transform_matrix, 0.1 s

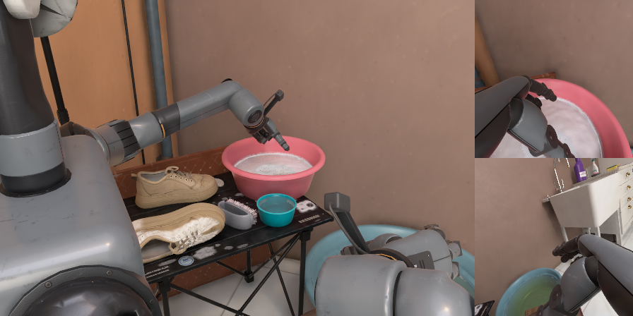R 465 -86 763, 32 78 -54, 94 -32 10, 96, tips 17 -13 122, 29 106 124, 6 107 125, -18 107 121. L 664 603 624, 61 -10 -79, -6 -100 8, 61, tips 17 6 124, 28 -98 125, 6 -44 75, -13 -40 67. Camera 86 -448 1124, 35 84 -42, 92 -40 -3
right matrix: 0.092 0.943 0.320 0.465 0.537 -0.318 0.782 -0.086 0.839 0.100 -0.535 0.763; gripper: 0.096; thumb: 0.017 -0.013 0.122; index: 0.029 0.106 0.124; middle: 0.006 0.107 0.125; ring: -0.018 0.107 0.121
left matrix: 0.792 -0.060 0.608 0.664 -0.001 -0.995 -0.096 0.603 0.611 0.075 -0.788 0.624; gripper: 0.061; thumb: 0.017 0.006 0.124; index: 0.028 -0.098 0.125; middle: 0.006 -0.044 0.075; ring: -0.013 -0.040 0.067

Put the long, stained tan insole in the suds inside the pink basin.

right matrix: 0.091 0.943 0.321 0.465 0.537 -0.318 0.782 -0.086 0.839 0.101 -0.535 0.763
left matrix: 0.794 -0.062 0.605 0.648 -0.001 -0.995 -0.101 0.593 0.608 0.079 -0.790 0.657; index: 0.028 -0.099 0.125; middle: 0.006 -0.044 0.074; ring: -0.013 -0.040 0.066
